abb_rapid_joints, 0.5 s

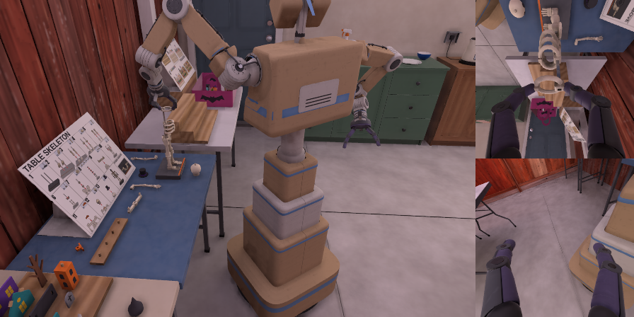R joints -30 82 -39 119 -60 15 72, -112 -325 163, -65 56 -51, 74 62 -26, 126, tips 0 -74 146, 0 74 147. L joints 142 19 129 117 51 13 26, 376 442 340, 43 -27 -86, 53 85 0, 43, tips 0 21 146, 0 -38 146. Torso joints 544. Base. Camera -928 819 881, 74 -43 -53, -51 -86 -1
T_ROB_R: MoveAbsJ [-29.9,82.5,-38.9,118.6,-60.5,15.2,72.3], vmax, fine, tool0;
T_ROB_R: g_MoveTo 126.1;
T_ROB_R: Set_thumb [0.0,-74.4,146.1];
T_ROB_R: Set_index [0.0,73.7,146.7];
T_ROB_L: MoveAbsJ [142.1,18.5,128.6,116.6,51.2,12.5,25.6], vmax, fine, tool0;
T_ROB_L: g_MoveTo 42.9;
T_ROB_L: Set_thumb [0.0,21.3,145.6];
T_ROB_L: Set_index [0.0,-38.2,146.1];
Set_torso [543.9];
Set_base [0.0,0.0,0.0];

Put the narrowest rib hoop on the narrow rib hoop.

T_ROB_R: Set_index [0.0,73.6,146.8];
T_ROB_L: MoveAbsJ [139.3,19.2,130.2,116.1,50.6,10.3,25.7], vmax, fine, tool0;
T_ROB_L: g_MoveTo 28.4;
T_ROB_L: Set_thumb [0.0,4.6,139.4];
T_ROB_L: Set_index [0.0,-10.6,139.3];
